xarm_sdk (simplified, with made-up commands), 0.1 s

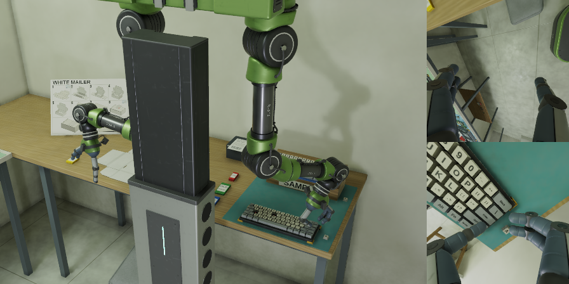R 295 -362 842, 7 -3 -100, 80 -59 7, 35, tips 0 -27 130, 12 25 131, -12 25 131. L 46 524 976, -4 36 -93, -27 -90 -33, 126, tips 0 75 145, 12 -74 147, -12 -74 147. Base. Camera -1126 -686 1933, 78 42 -47, 47 -88 0
right.set_servo_cartesian([295.2, -362.1, 842.1, 176.0, -0.9, 53.7])
right.set_gripper_position(233)
right.move_thumb(0.0, -26.5, 129.6)
right.move_index(11.5, 25.1, 130.6)
right.move_middle(-11.5, 25.1, 130.6)
left.set_servo_cartesian([46.2, 524.1, 976.5, -160.3, 7.4, -14.2])
left.set_gripper_position(850)
left.move_thumb(0.0, 75.2, 145.4)
left.move_index(11.5, -74.1, 146.5)
left.move_middle(-11.5, -74.1, 146.5)
base.move(0.0, 0.0, 0.0)

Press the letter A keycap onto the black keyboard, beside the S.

right.set_servo_cartesian([286.7, -410.7, 841.6, 176.9, -0.2, 57.2])
right.set_gripper_position(231)
right.move_index(11.5, 25.2, 130.5)
right.move_middle(-11.5, 25.3, 130.5)
left.set_servo_cartesian([46.5, 523.7, 976.6, -160.3, 7.5, -14.2])
base.move(0.1, 0.0, 0.0)
